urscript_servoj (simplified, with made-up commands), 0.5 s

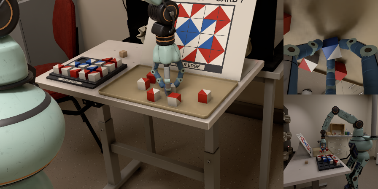R joints 20 48 101 6 24 67, 447 -180 756, 0 -1 -100, -4 -100 1, 36, tips 0 -26 147, 22 13 147, -23 13 147. Torso joints 281. Base. Camera -538 -780 1312, 72 52 -45, 55 -83 -9
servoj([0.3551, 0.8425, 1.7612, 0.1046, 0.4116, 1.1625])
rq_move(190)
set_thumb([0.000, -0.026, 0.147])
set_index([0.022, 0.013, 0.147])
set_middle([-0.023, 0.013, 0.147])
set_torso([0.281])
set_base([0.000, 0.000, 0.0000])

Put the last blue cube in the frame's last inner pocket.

servoj([0.3393, 0.7838, 1.7905, 0.0932, 0.4402, 1.1371])
rq_move(220)
set_thumb([0.000, -0.020, 0.145])
set_index([0.015, 0.008, 0.144])
set_middle([-0.016, 0.009, 0.144])
set_base([0.000, 0.000, 0.0002])
